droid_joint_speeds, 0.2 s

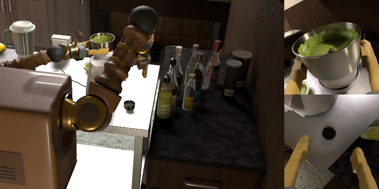R joints 144 21 4 94 -10 -33 -35, 556 -300 1066, 30 17 -94, 50 -87 0, 78. L joints 69 9 114 74 32 17 31, 666 -125 1132, 66 -75 -5, -75 -67 1, 97. Torso joints 439. Camera -868 -455 1857, 85 7 -52, 12 -99 6

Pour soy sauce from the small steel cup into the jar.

[0.00, 0.00, 0.00, 0.00, 0.00, 0.00, 0.00, 0.22, 0.00, 0.00, 0.00, 0.00, 0.00, 0.00, 0.00, 0.15, 0.000]
